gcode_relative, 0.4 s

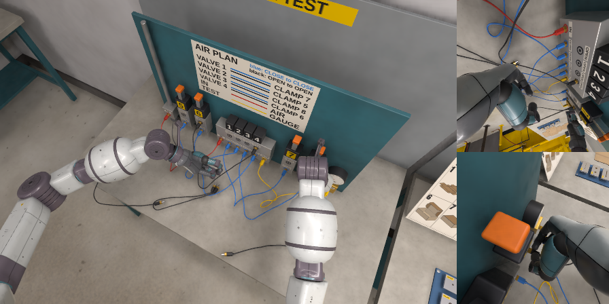R 976 -312 929, 27 47 -84, 8 -88 -47, 0, tips 21 44 133, 27 72 136, 9 56 79. L 831 -29 975, 21 -98 -4, 0 -4 100, 8, tips 24 -38 133, 26 -79 135, 9 -54 93. Base. Camera 467 -288 1949, 40 25 -88, 48 -87 -3

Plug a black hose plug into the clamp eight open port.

T1 G91 G1 X0.0 Y0.0 Z0.0 A0.0 B0.0 C0.0 S11.6
T1 M100 (thumb) 2.3 -9.2 0.6
T1 M100 (index) -0.8 9.9 -0.7
T1 M100 (middle) 0.5 -1.3 6.0
T2 G91 G1 X0.0 Y0.0 Z0.0 A0.0 B0.0 C0.0 S8.4
